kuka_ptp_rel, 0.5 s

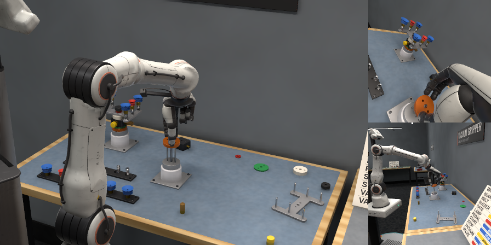R joints -19 2 108 16 50 -65, 547 262 163, -1 -1 -100, 60 80 -1, 42, tips 23 37 176, 35 101 178, 9 100 178, -14 61 79, -31 60 72. Torso joints 405. Camera -455 -955 917, 60 69 -41, 76 -65 1

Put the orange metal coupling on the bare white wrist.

GRIP(75.7)
SET_thumb({thumb_x -1.8, thumb_y -17.3, thumb_z 0.7})
SET_index({index_x -1.0, index_y 12.4, index_z 0.0})
SET_middle({middle_x 0.0, middle_y 13.0, middle_z 0.0})
SET_ring({ring_x 0.3, ring_y -3.5, ring_z 8.6})
SET_little({little_x 1.1, little_y -3.6, little_z 9.9})
